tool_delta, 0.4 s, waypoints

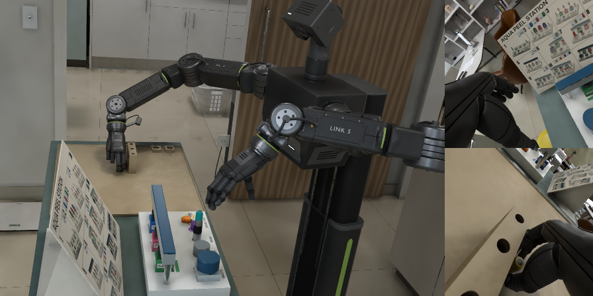R -258 815 1671, 0 100 0, 21 0 -98, 28, tips 12 19 105, 20 59 105, 6 59 105, -8 33 55, -18 33 50. L 78 546 1018, 0 100 0, 91 0 41, 81, tips 13 10 103, 18 -89 104, 3 -90 105, -11 -90 102, -24 -88 86. Base. Camera 836, 4 39 92, 99 -11 0

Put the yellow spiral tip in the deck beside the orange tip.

R500501500500500500472t501515497i499489499m499489498r500500498l500500498 L499500500 B500500500
